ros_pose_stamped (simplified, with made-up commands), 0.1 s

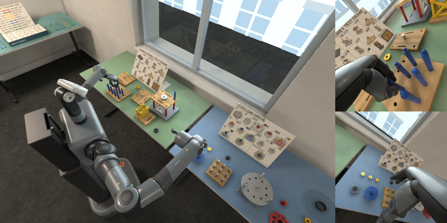R 539 -360 305, 0 0 -100, 100 0 0, 96, tips 17 -13 122, 29 106 123, 6 107 125, -18 107 121. L 386 602 86, 0 0 -100, -97 24 0, 9, tips 17 -30 123, 24 -57 125, 6 -54 125, -13 -41 66. Base. Camera 140 -670 1207, 35 52 -78, 85 -52 3
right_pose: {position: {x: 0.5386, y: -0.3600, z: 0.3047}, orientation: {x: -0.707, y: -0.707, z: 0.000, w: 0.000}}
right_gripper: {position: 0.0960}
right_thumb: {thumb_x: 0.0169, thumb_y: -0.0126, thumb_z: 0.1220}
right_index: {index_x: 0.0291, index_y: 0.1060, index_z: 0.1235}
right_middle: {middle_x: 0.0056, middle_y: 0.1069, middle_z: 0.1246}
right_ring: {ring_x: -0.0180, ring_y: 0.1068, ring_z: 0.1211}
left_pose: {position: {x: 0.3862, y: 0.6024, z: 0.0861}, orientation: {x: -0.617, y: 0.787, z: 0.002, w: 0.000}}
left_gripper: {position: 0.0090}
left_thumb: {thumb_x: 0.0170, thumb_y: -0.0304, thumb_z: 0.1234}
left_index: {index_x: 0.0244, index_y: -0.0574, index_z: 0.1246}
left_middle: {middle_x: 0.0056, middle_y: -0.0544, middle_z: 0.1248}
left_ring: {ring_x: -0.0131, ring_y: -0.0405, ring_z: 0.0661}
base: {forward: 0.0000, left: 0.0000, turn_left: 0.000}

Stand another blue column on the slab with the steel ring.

right_pose: {position: {x: 0.5387, y: -0.3600, z: 0.3046}, orientation: {x: -0.707, y: -0.707, z: 0.000, w: 0.000}}
left_pose: {position: {x: 0.3863, y: 0.6024, z: 0.0870}, orientation: {x: -0.617, y: 0.787, z: 0.002, w: 0.000}}
left_gripper: {position: 0.0000}
left_thumb: {thumb_x: 0.0179, thumb_y: -0.0436, thumb_z: 0.1199}
left_index: {index_x: 0.0244, index_y: -0.0529, index_z: 0.1231}
left_middle: {middle_x: 0.0056, middle_y: -0.0499, middle_z: 0.1221}
left_ring: {ring_x: -0.0131, ring_y: -0.0405, ring_z: 0.0633}
